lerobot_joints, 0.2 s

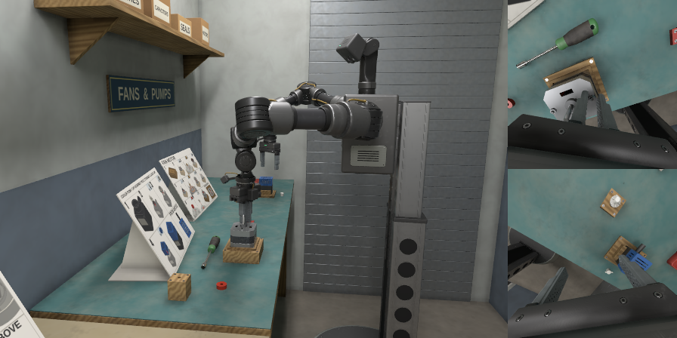R joints 115 50 -127 109 -68 9 94, 484 -391 986, 1 0 -100, 78 -62 1, 94. L joints 96 40 -113 118 -71 -4 135, 451 275 916, 0 0 -100, -51 -86 0, 17. Torso joints 773. Base. Camera 144 1563 1344, 21 -96 -19, -98 -21 0
{"right_j1.pos": 114.9, "right_j2.pos": 50.5, "right_j3.pos": -127.3, "right_j4.pos": 109.3, "right_j5.pos": -68.4, "right_j6.pos": 8.7, "right_j7.pos": 93.9, "right_grip.pos": 85, "left_j1.pos": 96.4, "left_j2.pos": 40.2, "left_j3.pos": -113.1, "left_j4.pos": 117.6, "left_j5.pos": -70.8, "left_j6.pos": -4.4, "left_j7.pos": 135.1, "left_grip.pos": 16, "t1.pos": 772.9, "forward.pos": 0.0, "left.pos": 0.0, "turn_left.pos": 0.0}

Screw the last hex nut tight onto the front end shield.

{"right_j1.pos": 114.9, "right_j2.pos": 50.5, "right_j3.pos": -127.3, "right_j4.pos": 109.3, "right_j5.pos": -68.4, "right_j6.pos": 8.7, "right_j7.pos": 93.8, "right_grip.pos": 85, "left_j1.pos": 96.4, "left_j2.pos": 40.1, "left_j3.pos": -113.1, "left_j4.pos": 117.5, "left_j5.pos": -70.8, "left_j6.pos": -4.4, "left_j7.pos": 133.8, "left_grip.pos": 0, "t1.pos": 772.9, "forward.pos": -0.1, "left.pos": 0.0, "turn_left.pos": 0.0}
